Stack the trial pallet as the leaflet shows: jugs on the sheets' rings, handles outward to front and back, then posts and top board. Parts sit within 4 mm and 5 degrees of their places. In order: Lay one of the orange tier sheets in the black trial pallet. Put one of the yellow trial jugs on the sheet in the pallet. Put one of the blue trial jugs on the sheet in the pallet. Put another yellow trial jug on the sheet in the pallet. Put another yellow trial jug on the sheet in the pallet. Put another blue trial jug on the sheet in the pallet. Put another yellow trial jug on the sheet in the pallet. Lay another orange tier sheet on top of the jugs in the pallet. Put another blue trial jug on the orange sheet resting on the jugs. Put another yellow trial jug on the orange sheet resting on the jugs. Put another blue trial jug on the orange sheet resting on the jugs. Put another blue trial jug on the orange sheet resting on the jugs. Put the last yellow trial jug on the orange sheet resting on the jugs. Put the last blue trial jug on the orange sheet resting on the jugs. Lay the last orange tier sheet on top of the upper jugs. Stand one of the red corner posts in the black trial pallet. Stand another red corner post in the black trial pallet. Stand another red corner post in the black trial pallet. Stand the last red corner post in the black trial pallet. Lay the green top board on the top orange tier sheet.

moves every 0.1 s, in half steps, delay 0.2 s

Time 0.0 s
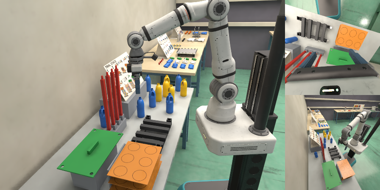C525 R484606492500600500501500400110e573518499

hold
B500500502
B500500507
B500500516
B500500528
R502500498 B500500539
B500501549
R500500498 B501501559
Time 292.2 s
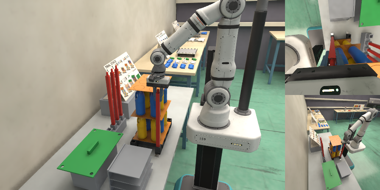C525 R510629501499600500406499533020e585515488

R500502500
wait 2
R500500498
hold
R500500500
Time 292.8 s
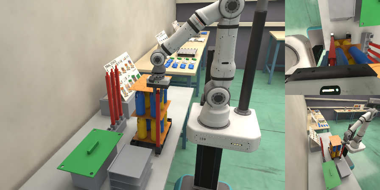C525 R510630501499600500406499533020e584515488

hold
hold
R500502500
hold
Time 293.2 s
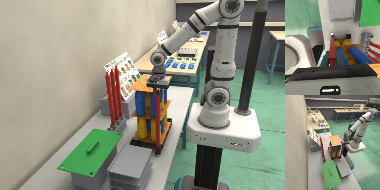C525 R510630501499600500406499533020e584515488

R500504500
hold
hold
hold
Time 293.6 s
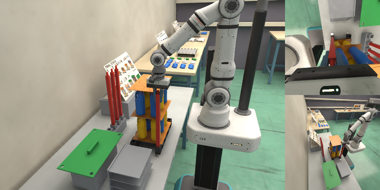C525 R510630501499600500406499533020e584515488

R498502500
R498504500
R500504500
R500508500
R500510500
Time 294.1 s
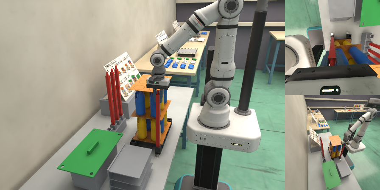C525 R510631501499600500406499533020e583515488

hold
hold
hold
R500506500
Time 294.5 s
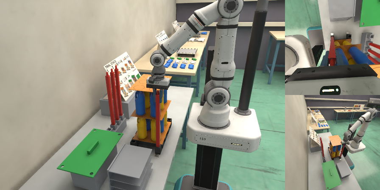C525 R510631501499600500406499533020e583515488

R500504500500500500529
R500502500
hold
hold
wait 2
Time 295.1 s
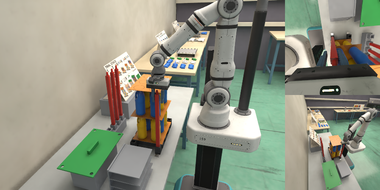C525 R510631501499600500406499533044e583515488

hold
hold
hold
R500492500
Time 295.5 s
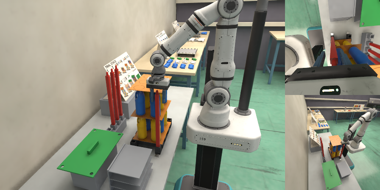C525 R510631501499600500406499533049e583515488

R500484500
R500470500
R498458500
R498444500
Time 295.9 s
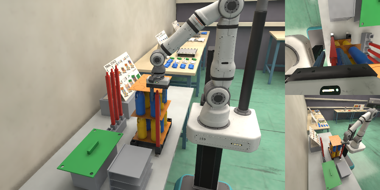C525 R510629501499600500406499533049e584515488

R498432500
R494424504
R482422510
R456436524
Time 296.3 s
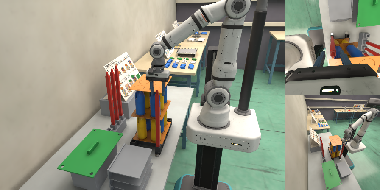C525 R510618501499600500406499533049e591516487

R432454536
R418466544
R418468548
R420470550
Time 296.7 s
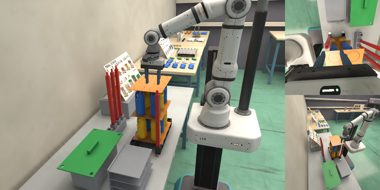C525 R502605505499600500406499533049e588516487

R420476552
R418480554
R416482556502500500500
R418482552
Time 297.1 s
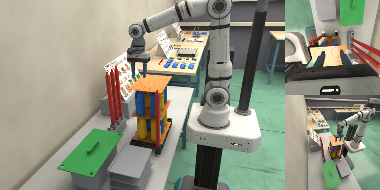C525 R483598517499600500406499533049e567516493

R418484550
R420486550500500500500
R420488552
R418488554
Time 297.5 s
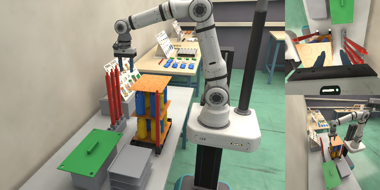C525 R468595527499600500406499533049e555519497

R420488554500500500500
R424502552
R430524546502500500500
R452556528
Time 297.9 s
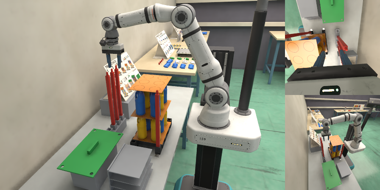C525 R451592538500600500406500533049e537527505

R474578510
R492582500
R498574496
R502560498
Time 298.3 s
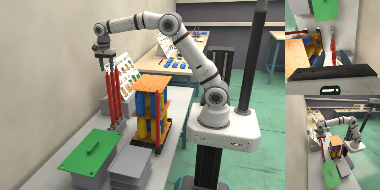C525 R441602544501600500406501533049e526535510

R502546498
R500530500
R498520500
R498508500
